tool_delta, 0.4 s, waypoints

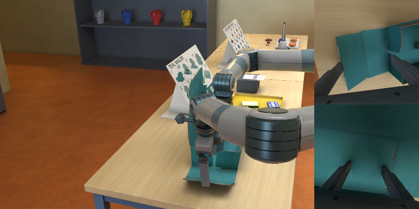R 228 716 1302, 0 100 0, 31 0 95, 80. L 141 660 1039, 9 96 28, 29 -30 91, 128. Base. Camera 1511, -2 38 92, 100 5 0

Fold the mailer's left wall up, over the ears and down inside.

R500501507500500500501 L500505498497500500500 B500500500
